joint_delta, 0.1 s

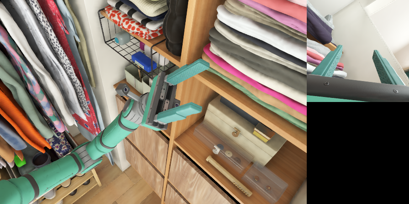R joints -21 49 34 117 -141 -19 -86, 562 -218 514, 4 -60 80, -78 -52 -35, 76. Camera 312 -372 797, 45 48 -76, 74 -67 1

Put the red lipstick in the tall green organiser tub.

R614420401541472602534493
